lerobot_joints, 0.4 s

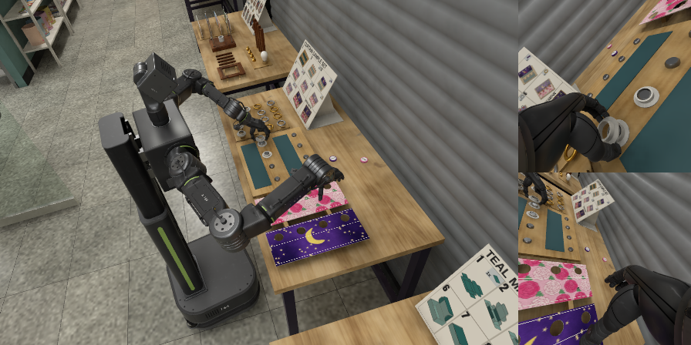R joints 114 88 -103 100 107 -67 -24, 469 -421 197, 0 0 -100, 82 57 0, 81, tips 13 -10 103, 18 89 104, 3 89 105, -11 90 102, -24 88 86. L joints 76 56 -95 129 39 -61 64, 452 131 33, 2 -1 -100, -93 37 -2, 41, tips 13 -12 104, 20 -66 105, 5 -66 106, -9 -34 54, -18 -33 49. Torso joints 682. Base. Camera 46 -1091 1065, 21 69 -70, 91 -40 -13
{"right_j1.pos": 114.4, "right_j2.pos": 87.9, "right_j3.pos": -102.9, "right_j4.pos": 99.5, "right_j5.pos": 107.4, "right_j6.pos": -66.9, "right_j7.pos": -24.2, "right_grip.pos": 100, "right_thumb_x.pos": 12.6, "right_thumb_y.pos": -10.3, "right_thumb_z.pos": 103.3, "right_index_x.pos": 17.7, "right_index_y.pos": 89.0, "right_index_z.pos": 104.3, "right_middle_x.pos": 3.3, "right_middle_y.pos": 89.5, "right_middle_z.pos": 105.3, "right_ring_x.pos": -10.5, "right_ring_y.pos": 89.9, "right_ring_z.pos": 102.2, "right_little_x.pos": -23.7, "right_little_y.pos": 87.8, "right_little_z.pos": 85.8, "left_j1.pos": 75.7, "left_j2.pos": 56.4, "left_j3.pos": -95.0, "left_j4.pos": 129.4, "left_j5.pos": 38.8, "left_j6.pos": -61.4, "left_j7.pos": 64.2, "left_grip.pos": 51, "left_thumb_x.pos": 12.8, "left_thumb_y.pos": -11.7, "left_thumb_z.pos": 104.2, "left_index_x.pos": 19.8, "left_index_y.pos": -65.6, "left_index_z.pos": 104.7, "left_middle_x.pos": 5.2, "left_middle_y.pos": -66.0, "left_middle_z.pos": 105.7, "left_ring_x.pos": -8.7, "left_ring_y.pos": -34.3, "left_ring_z.pos": 54.0, "left_little_x.pos": -18.4, "left_little_y.pos": -33.0, "left_little_z.pos": 48.9, "t1.pos": 681.8, "forward.pos": 0.0, "left.pos": 0.0, "turn_left.pos": 0.0}

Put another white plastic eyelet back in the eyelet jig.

{"right_j1.pos": 114.8, "right_j2.pos": 87.7, "right_j3.pos": -102.5, "right_j4.pos": 99.3, "right_j5.pos": 107.5, "right_j6.pos": -67.7, "right_j7.pos": -24.0, "right_grip.pos": 100, "right_thumb_x.pos": 12.5, "right_thumb_y.pos": -10.3, "right_thumb_z.pos": 103.3, "right_index_x.pos": 17.8, "right_index_y.pos": 89.0, "right_index_z.pos": 104.3, "right_middle_x.pos": 3.3, "right_middle_y.pos": 89.5, "right_middle_z.pos": 105.3, "right_ring_x.pos": -10.6, "right_ring_y.pos": 89.9, "right_ring_z.pos": 102.2, "right_little_x.pos": -23.7, "right_little_y.pos": 87.8, "right_little_z.pos": 85.8, "left_j1.pos": 76.6, "left_j2.pos": 39.5, "left_j3.pos": -95.2, "left_j4.pos": 127.1, "left_j5.pos": 37.5, "left_j6.pos": -68.8, "left_j7.pos": 69.9, "left_grip.pos": 48, "left_thumb_x.pos": 12.7, "left_thumb_y.pos": -13.3, "left_thumb_z.pos": 104.0, "left_index_x.pos": 19.8, "left_index_y.pos": -64.5, "left_index_z.pos": 105.7, "left_middle_x.pos": 5.2, "left_middle_y.pos": -64.1, "left_middle_z.pos": 105.4, "left_ring_x.pos": -8.8, "left_ring_y.pos": -34.3, "left_ring_z.pos": 54.1, "left_little_x.pos": -17.7, "left_little_y.pos": -32.9, "left_little_z.pos": 48.3, "t1.pos": 676.5, "forward.pos": 0.0, "left.pos": 0.0, "turn_left.pos": 0.0}
